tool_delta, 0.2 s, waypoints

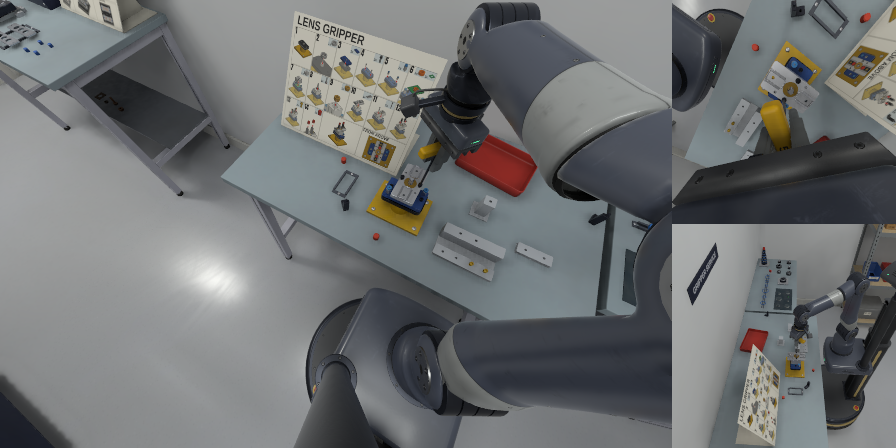R 197 400 337, 0 100 0, -37 0 93, 17. Base. Head 30 64. Camera 611, 0 90 44, 100 0 0

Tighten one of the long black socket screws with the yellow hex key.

R500500500500501556483 B500500500 E499500
